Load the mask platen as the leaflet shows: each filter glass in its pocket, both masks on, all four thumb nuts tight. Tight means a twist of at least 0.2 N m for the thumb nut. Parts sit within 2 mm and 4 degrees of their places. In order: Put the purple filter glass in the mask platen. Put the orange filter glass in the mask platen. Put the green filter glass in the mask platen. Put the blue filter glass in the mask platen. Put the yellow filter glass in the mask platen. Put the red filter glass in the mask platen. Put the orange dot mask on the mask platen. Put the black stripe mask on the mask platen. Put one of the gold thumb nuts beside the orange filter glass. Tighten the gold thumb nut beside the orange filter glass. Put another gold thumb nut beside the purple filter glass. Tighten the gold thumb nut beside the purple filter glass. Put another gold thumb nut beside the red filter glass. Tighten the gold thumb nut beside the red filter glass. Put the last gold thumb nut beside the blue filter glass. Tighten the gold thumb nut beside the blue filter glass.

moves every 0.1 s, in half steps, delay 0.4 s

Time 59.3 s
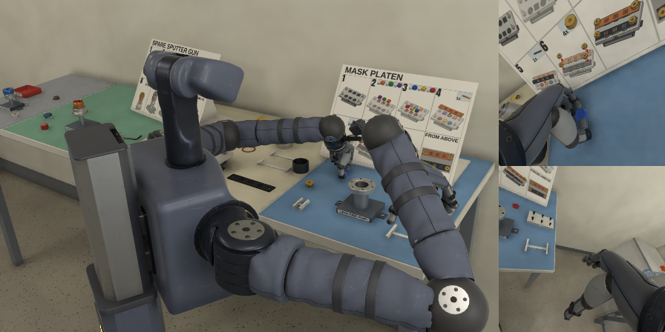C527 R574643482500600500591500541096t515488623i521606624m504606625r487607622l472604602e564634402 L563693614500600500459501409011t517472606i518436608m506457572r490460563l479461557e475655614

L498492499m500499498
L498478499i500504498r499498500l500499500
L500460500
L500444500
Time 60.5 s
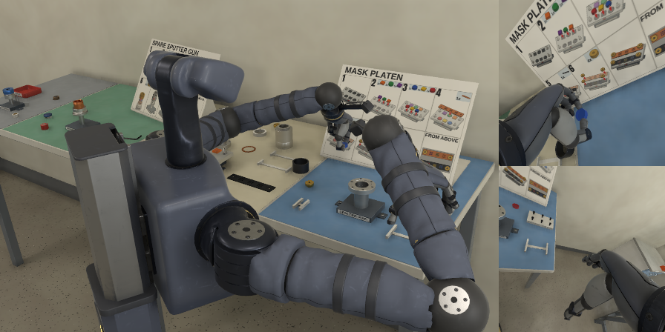C527 R574643481500600500591500541096t515488623i521606624m504606625r487607622l472604602e564634402 L560667615500600500457500410011t518472607i518436608m506456567r490458560l479459554e476646616

L396504517498504501500t499496498i501506497m500500498r500499498l500499498
L396510515498504501500i501507497m500500497r500499498
L396510517499506502500t499495498r500499498l500499498
L398510518499506502500t500495497i501508496
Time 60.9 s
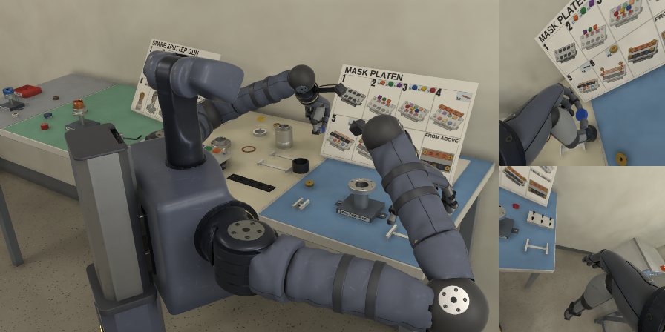C527 R574643482500600500591500541096t515488623i521606624m504606625r487607622l472604602e564634402 L542658618501600501453501412011t518472607i518436608m506456567r490458559l479459554e462641621

L400510518500506500500m500499499r500499499
L400508518500506500500t500496498i501507497
L398508516t500495498r500500499
L398508516498504501500t500496498e373446432
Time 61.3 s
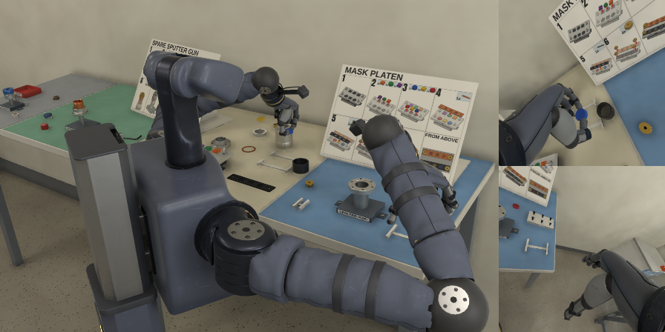C527 R574643482500600500591500541096t515488623i521606624m504606625r487607622l472604602e564634402 L522659621500600500450500413011t517472607i518436608m506456564r490457557l478458552e437639623

L398508518498506499500t500498499i501505498e379456417
L397510520500506500500t500499499m500501501r500500501l501501501
L397512520500504500500m500501502r500501502l501501502
L400514518500504500500m500501503r500501502
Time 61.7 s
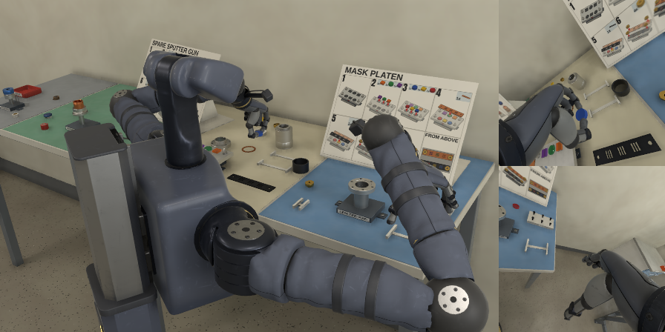C527 R574643482500600500591500541096t515488623i521606624m504606625r487607622l472604602e564634402 L499661625500600501447501415012t517472607i518436608m506455563r490457556l478458551e407629615

L405528515500504500500t500498498
L415544516500504500500t499497498i501506497m500500501e447502419
L439554512t499496498m500500499r500499499l500500499e469510448
L463556507499502502500i501507497m500499498r500499498l500499499e483508472
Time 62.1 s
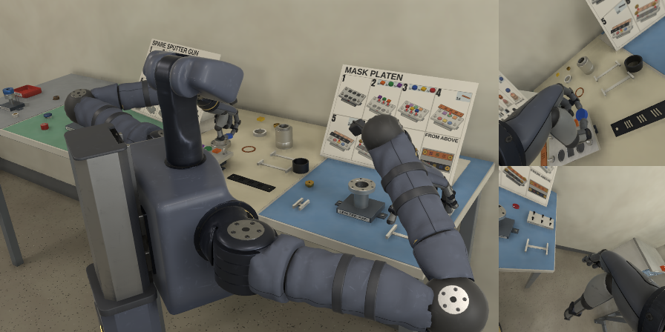C527 R574643482500600500591500541096t515488623i521606624m504606625r487607622l472604602e564634402 L474664630500600500443500418011t518472607i518436608m506456564r490458558l479459552e382620595

L482546504t500495497m500499498
L493532502t500497498i501506497
L498516499t500499499i501504498
Lm500501502r500501501l501501501
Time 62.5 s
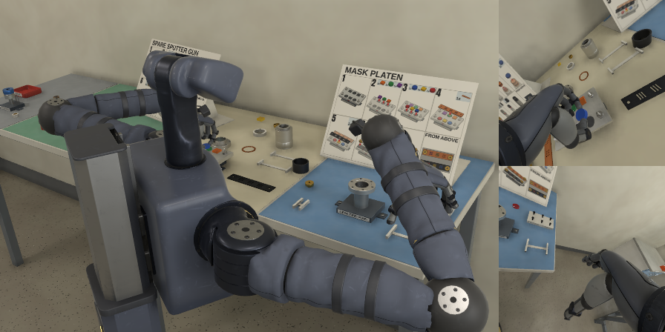C527 R574643481500600500591500541096t515488623i521606624m504606625r487607622l472604602e564634402 L457674632501600500441500419011t517472607i518436608m506456565r490457558l478459552e371620578

Lr500501502l501501502
Lm500501502
L500500500
L502506501
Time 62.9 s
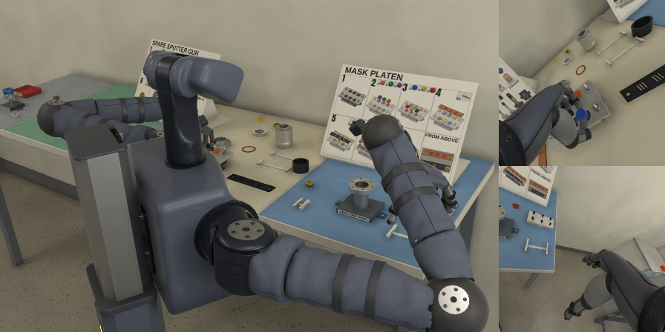C527 R574643482500600500591500541096t515488623i521606624m504606625r487607622l472604602e564634402 L456680632500600500441500419012t517472607i518436608m506455564r490457557l478458552e370620577

L502514501
L502514501
L500510500
L500506500
hold
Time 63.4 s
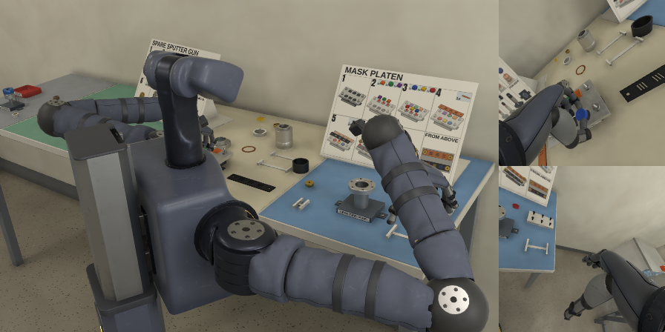C527 R574643481500600500591500541096t515488623i521606624m504606625r487607622l472604602e564634402 L456681632500600500441500419011t517472607i518436608m506456566r490458559l479459553e370620577

Lt500498498i501505498
Lt500497498i501506498
Lt500496498m500499499r500500499l500500499
L502502499t500495498i501507498m500499498r500499498l500499498
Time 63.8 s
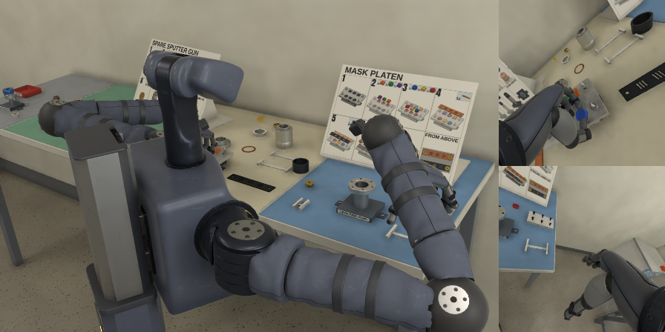C527 R574643481500600500591500541096t515488623i521606624m504606625r487607622l472604602e564634402 L456683633500600500441500419011t517472607i518436608m506456566r490458559l479459553e371621577

Li501508497m500499498
L502502499m500500498r499499498
hold
hold
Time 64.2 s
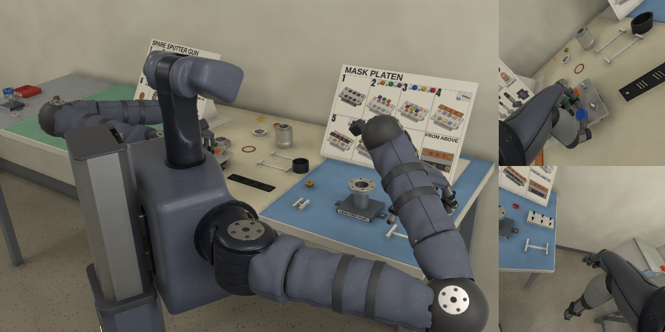C527 R574643481500600500591500541096t515488623i521606624m504606625r487607622l472604602e564634402 L456683633500600500441500419011t517472607i518436608m506456565r490458558l479459553e371621578

Lt500497499i501504499
Lt501500500i500501500m500500501r501500500
Lt500502500i500499500
Lt500503501i500497500
Lt499505501i499495500
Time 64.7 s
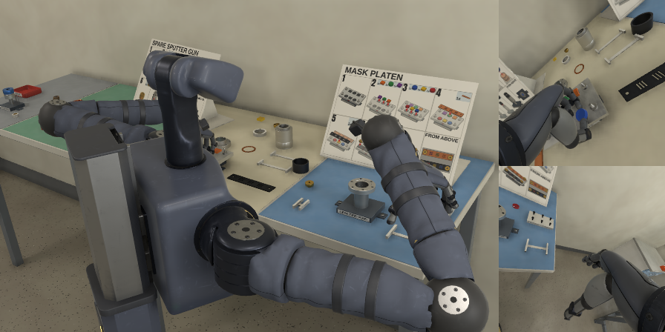C527 R574643481500600500591500541096t515488623i521606624m504606625r487607622l472604602e564634402 L456683633500600500441500419011t517472607i518436608m506455563r489457556l478458551e371621578

Lt499506500i499493500m500500502r500501502l500501501
Li499493500m500501505r499501502l500500503
Lt499504499i499495500m500501507r499502506l500501503
Lm500501507r500501504l501503504
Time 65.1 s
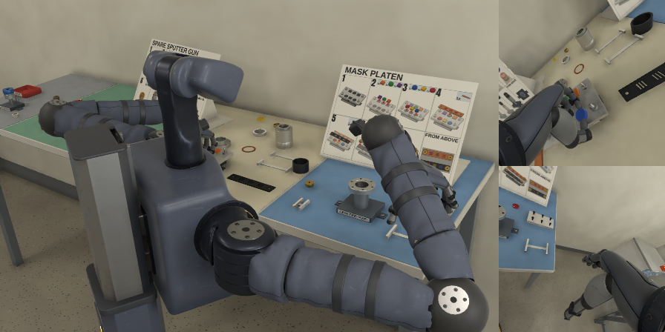C527 R574643481500600500591500541096t515488623i521606624m504606625r487607622l472604602e564634402 L456683632500600500441500419013t517473607i518435608m506455564r491457556l478458551e371621578

Lt500501500m500500505r500501507l501502506
Lt500497500i500502500r500501504l501501504
Lt501494499i501505499m500500498r499500500l500499500
Lt501493499i501506499m500500497r500500497l501500497
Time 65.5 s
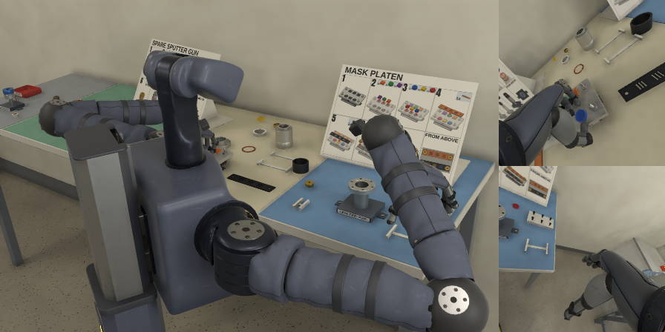C527 R574643481500600500591500541096t515488623i521606624m504606625r487607622l472604602e564634402 L457683632500600500441500419022t516479607i517428607m506456569r490458559l478459554e371621578

L498500501t501494499i501505499m500500497l501500497
L493498502t500503501i499497502m500500503r500500502l500500502
L492498500t500500501i500503502r500500503
Lt500504501r500500503l500500503
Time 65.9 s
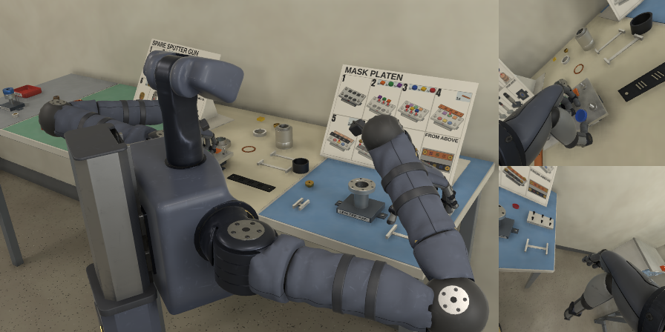C527 R574643481500600500591500541096t515488623i521606624m504606625r487607622l472604602e564634402 L457683632500600500441500419019t516477606i517430607m506456573r490460565l479461558e371621578

hold
Lt500499499i500501499
Lt500495499i500503498m500500498r500500499l500500499
Lm500500497r500500497l500500497
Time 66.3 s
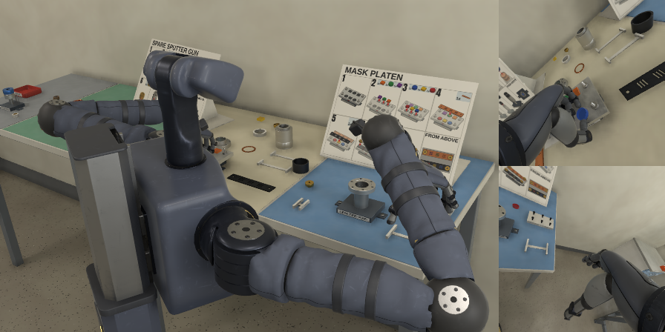C527 R574643482500600500591500541096t515488623i521606624m504606625r487607622l472604602e564634402 L455683633500600500441500419016t517475606i517432607m506457573r490460565l479461558e370620577

L500500500t500496499m500500497
Li500503499m500500497r500500497l501500497
Li500504499m500500497r500500497l501499498
L502500499t501498500i501504499m500500497r500499498
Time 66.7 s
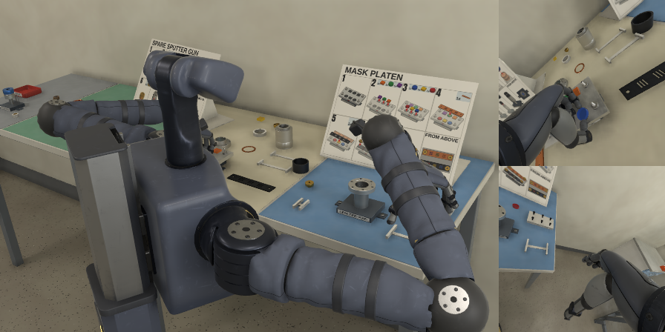C527 R574643482500600500591500541096t515488623i521606624m504606625r487607622l472604602e564634402 L455683633500600500441500419013t517474606i518435607m506457574r490460566l479461559e370620577

L506500500r500499498l500499499
L506502500t501497499i501505498m500499498l500499499
L507502498i501506498m500499498r500499498l500499498
hold
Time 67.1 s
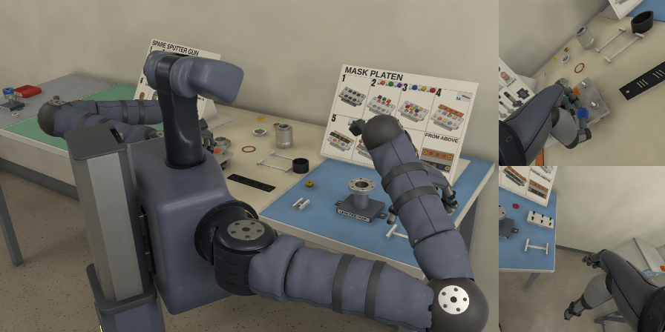C527 R574643481500600500591500541096t515488623i521606624m504606625r487607622l472604602e564634402 L455683633500600500441500419010t517471605i518435607m506456570r490460562l479461556e370620577

Lt500498499i500503499r500500499
Lt501500500i501500500m500501501r500501501l500501501
Lt500502500i500498500
Lt500504501i500497500r500500501
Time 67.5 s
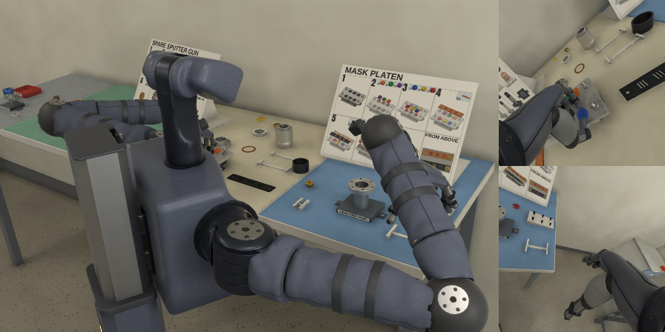C527 R574643482500600500591500541096t515488623i521606624m504606625r487607622l472604602e564634402 L456683633500600500441500419011t517471606i518436607m506456567r490459560l479459554e371620578

Lt499505501i499496500
Lt500504500i499495500m500500502r500500502l500500502
Lt500503500i499495500m500500504l500501503
Li499496500m500500505r500501504l500501504
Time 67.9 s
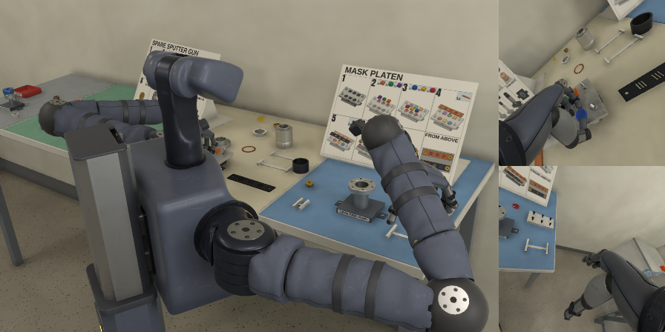C527 R574643481500600500591500541096t515488623i521606624m504606625r487607622l472604602e564634402 L457683632500600500441500419012t517472606i518434607m506456567r490459560l478460554e371620578

Li499497501m500500504
Lm500500503
Lr500500502l501500501
hold
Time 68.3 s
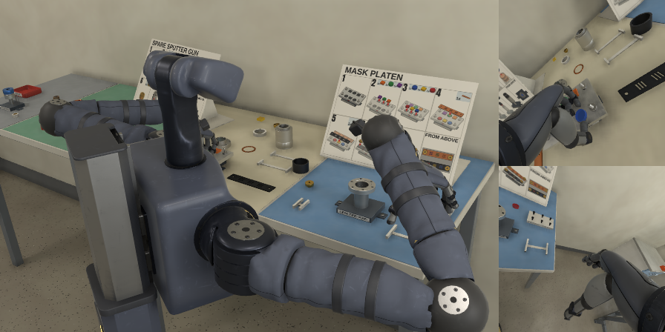C527 R574643481500600500591500541096t515488623i521606624m504606625r487607622l472604602e563634401 L457683632500600500441500419019t516477607i517429607m506457570r490459562l478461557e371620578

hold
L499490502
L499476502
L500460500i500501500e494500492
L498446499t500504500i500497500
L498444499
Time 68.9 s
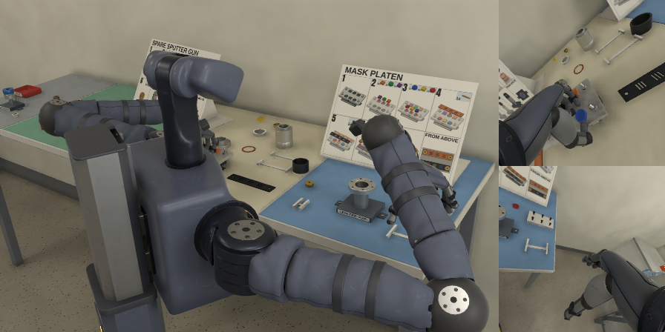C527 R574643481500600500591500541096t515488623i521606624m504606625r487607622l472604602e564634402 L457683632500600500441500419020t517478607i517428607m506457574r490460566l479461559e371620578

L498450499t500504500
L500462500
L500476500
L500488500
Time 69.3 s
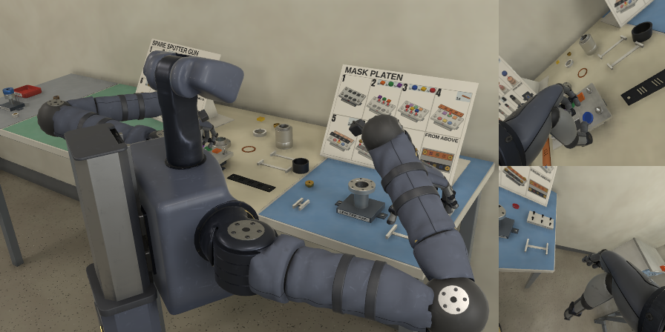C527 R574643482500600500591500541096t515488623i521606624m504606625r487607622l472604602e564634402 L457674633500600500441500419022t517479607i516427608m506457574r490460566l479461559e370620576

hold
hold
hold
B503500505
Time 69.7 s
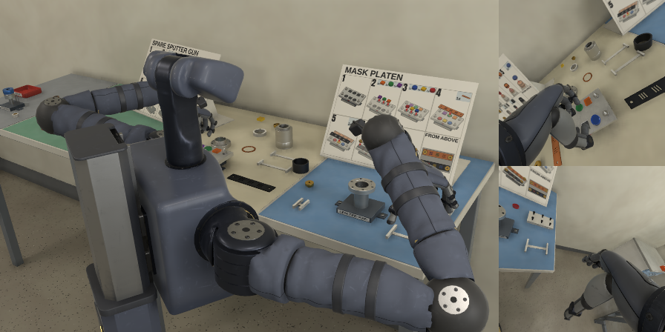C527 R574643482500600500591500541096t515488623i521606624m504606625r487607622l472604602e564634402 L456666632500600500441500419027t517482607i516424608m506457574r490460566l479461559e370618576

B512500519
B524501537
B533501550
R506504508 L503504505 B536502554
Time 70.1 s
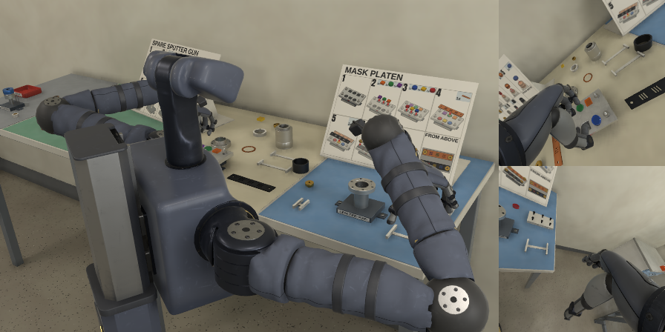C527 R574643482500600500591500541096t515488623i521606624m504606625r487607622l472604602e564634402 L456665632500600500441500419027t517482607i516424608m506457574r490460566l479461559e370618576

B534502551
B526501539
L499498498501500498500 B514500520
hold
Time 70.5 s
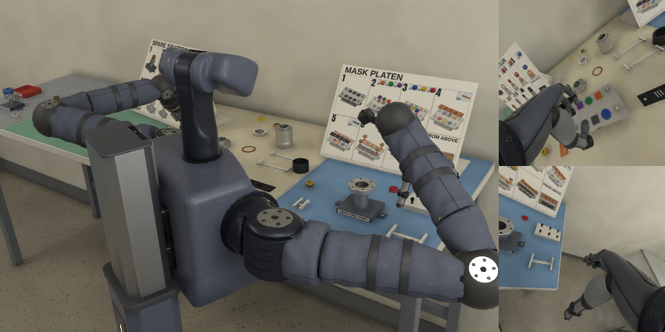C527 R583643502500600500586500551096t515488623i521606624m504606625r487607622l472604602e579634417 L448665637500600500451500413027t517482607i516424608m506457574r490460566l479461559e370618571

R496496493
R497498495
hold
hold
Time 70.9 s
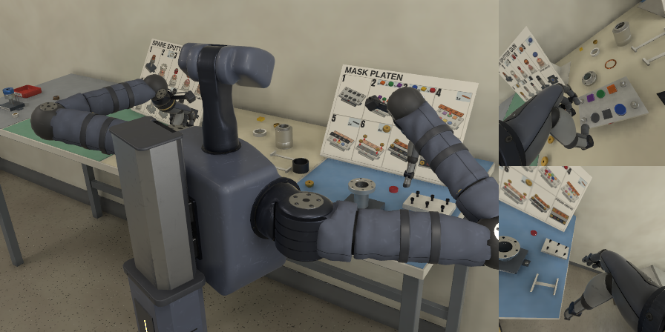C527 R589644520500600499580501560096t515488623i521606624m504606625r487607622l472604602e596634439 L441666641500600500460500408027t517482607i516424608m506457574r490460566l479461559e370618566

L502500501
hold
hold
hold
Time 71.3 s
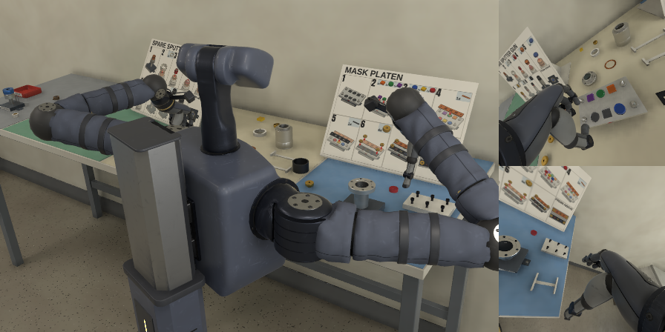C527 R589643519500600500580500560096t515488623i521606624m504606625r487607622l472604602e596634439 L441666641500600500460500408027t517482607i516424608m506457574r490460566l479461559e370618566

L508502510t500497500i500501500
L518504524t500497499i500503499r500500499
L530508541t500497500i500504500r499500500
L542512557499502502500i500502499
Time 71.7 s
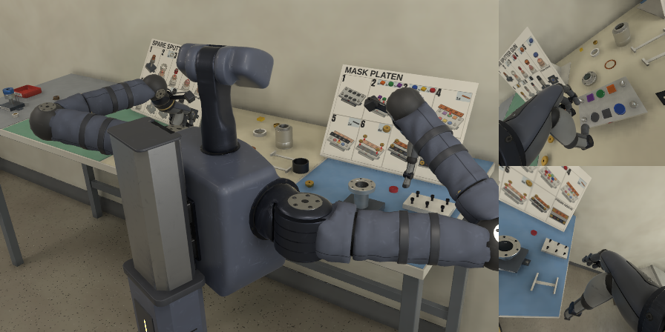C527 R589643519500600500580500560096t515488623i521606624m504606625r487607622l472604602e596634439 L441665640500600500460500408027t517482607i516424608m506457574r490460566l479461559e370618566

L552514568t500499500i500501500r500500501
L557516573i500502500r500499500
L558516576502502499500i500500501
L558514576e550534582
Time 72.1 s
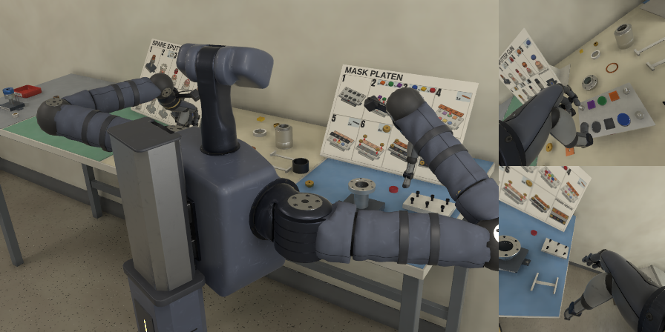C527 R589643519500600500580500560096t515488623i521606624m504606625r487607622l472604602e596634439 L446667647500600500460500408023t517479606i517427608m506457574r490460566l479461559e372618574

L558514576500502500500i500499500
L558514578
L558516578502502501500
L558516578
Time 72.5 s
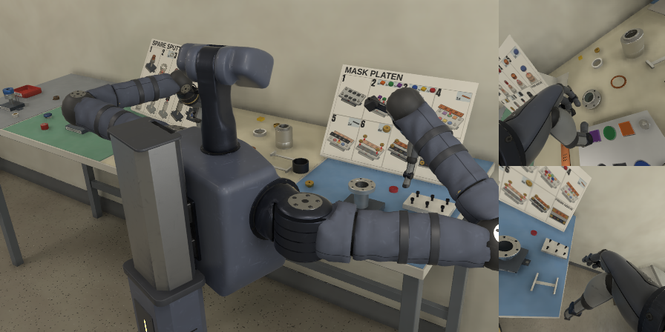C527 R589643519500600500580500560096t515488623i521606624m504606625r487607622l472604602e596634439 L459670664500600500458500409021t517478606i517428608m506457574r490459566l479461559e381621593

L556516575
L553516572502502501500
L545514562
L538508552
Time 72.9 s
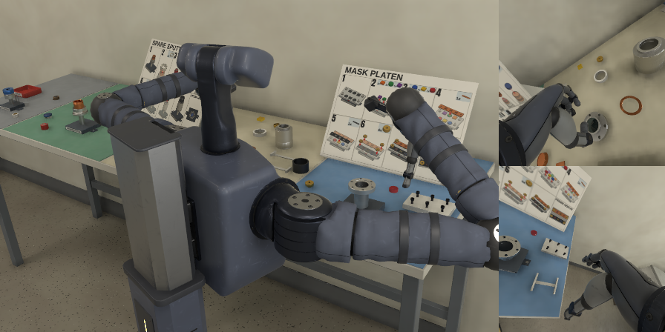C527 R589643519500600500580500560096t515488623i521606624m504606625r487607622l472604602e596634439 L470673679500600499457499410022t517479606i517428608m506457574r490459566l479461559e394629610

L524504535
L513502520502500499500
L505500512
L500500506
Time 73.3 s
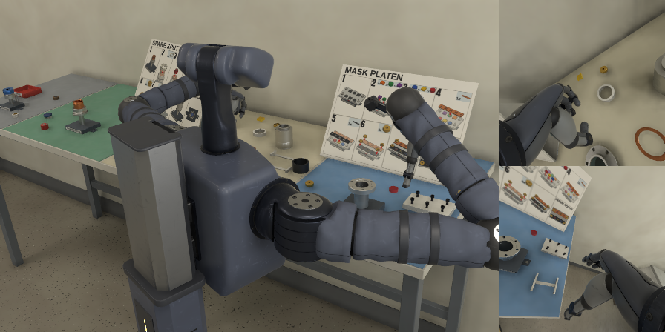C527 R589643519500600500580500560096t515488623i521606624m504606625r487607622l472604602e596634439 L483677696499600499456499410022t517479606i517428608m506457574r490459566l479461559e410636621

hold
L502500501
hold
hold
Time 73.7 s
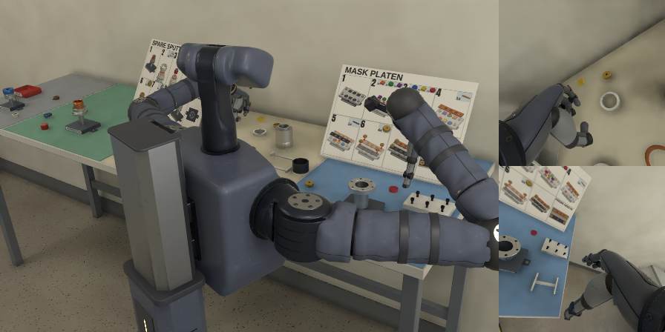C527 R589643519500600500580500560096t515488623i521606624m504606625r487607622l472604602e596634439 L485678700500600500456500410022t517479606i517428608m506457574r490459566l479461559e416638624

hold
Lt504498501i500497502m500500501
Lt526485504i499482508m499501515r500501507l500500502
Lt544465497i501454505m497472545r499493532l500501513
Lt545448482i505444494m497419544r494453553l492479540
Lt522441469i510453482m499399513r494408532l483437537
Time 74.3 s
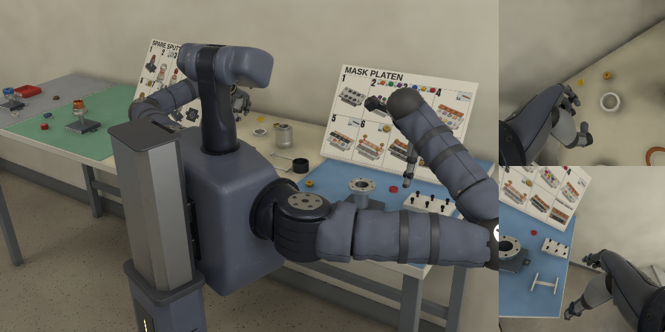C527 R589643519500600500580500560096t515488623i521606624m504606625r487607622l472604602e596634439 L486678701500600500456500410022t517479606i517427608m506457574r490459566l479461559e416638624

Lt498451469i508479487m501425486r494410500l481422512
Lt488470480i505491492m501469482l488440485
Lt494489491i502498498m500494495l496475484
Lt495502505i502506506m500523513r501507505l499494495
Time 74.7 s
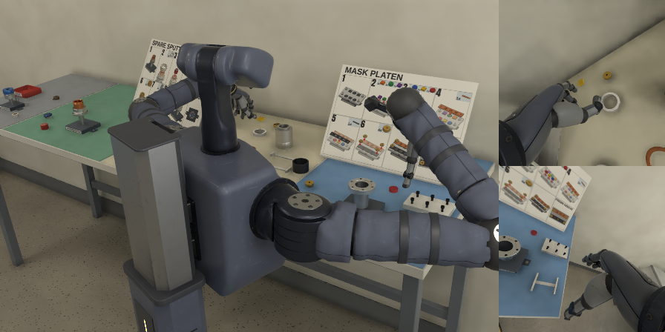C527 R589643519500600500580500560096t515488623i521606624m504606625r487607622l472604602e596634439 L486678701500600500456500410034t568437599i519374611m503404627r488434615l477453591e416638624

Lt492511514i503516514m501579512r503550518l503522514
Lt483517518i503521516m501602472r506593494l512566510
Lt478518513i501522514m501575445r506585453l518579477
Lt481513507m500527451r503545439l513554452
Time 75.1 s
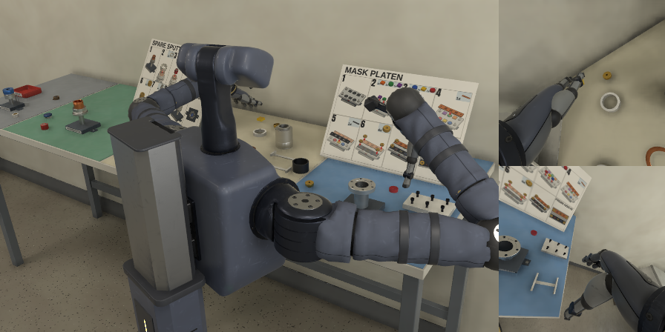C527 R589643519500600500580500560096t515488623i521606624m504606625r487607622l472604602e596634439 L486678700500600500456500410027t561399574i526359600m504354609r483361603l459380588e416638624

Lt489506503i500509504
Lt496502500m500500493l503501486
Lt499501500m500499495r500500497l501499495
L501502504l501500498
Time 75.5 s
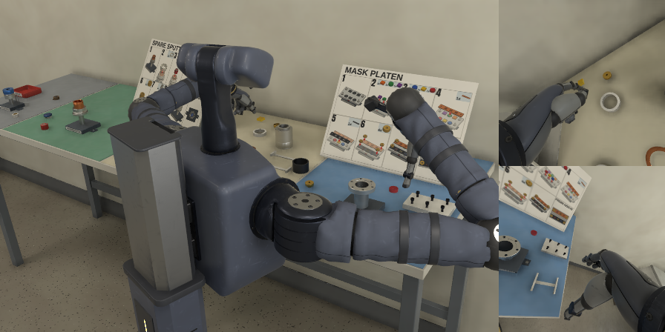C527 R589643519500600500580500560096t515488623i521606624m504606625r487607622l472604602e596634439 L486678700500600500456500410000t540417593i529384619m505460579r489461583l473458584e416638624

L505506514t500501500
L511510528l500499499
L515516543l500499499
L521524553
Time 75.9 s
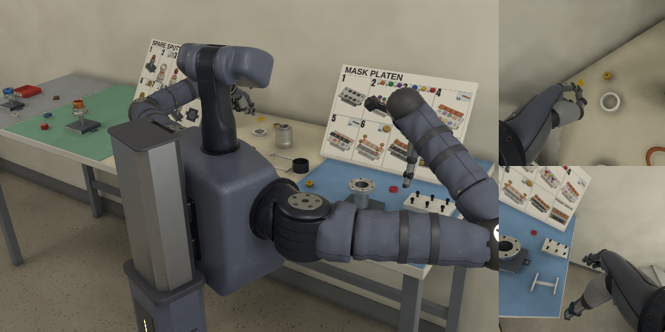C527 R589643519500600500580500560096t515488623i521606624m504606625r487607622l472604602e596634439 L486678701500600500456500410000t533421594i529390621m505460565r490462559l478463556e416638624

L524528558
L520530549
L511528530
L503518513
